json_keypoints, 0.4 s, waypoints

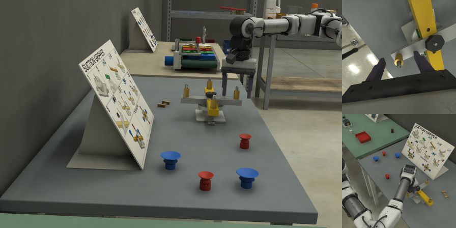R 617 -62 94, 0 0 -100, 100 9 0, 74. Base. Camera 352 1271 452, 34 -89 -31, -93 -36 3
{"arm": {"points": [616.7, -61.6, 213.6, 570.0, -66.1, 93.7, 663.3, -57.6, 93.6]}, "base": [0.0, 0.0, 0.000]}

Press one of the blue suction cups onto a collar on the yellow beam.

{"arm": {"points": [616.6, -60.7, 228.9, 570.0, -65.2, 108.9, 663.3, -56.8, 108.9]}, "base": [0.2, 0.1, 0.000]}
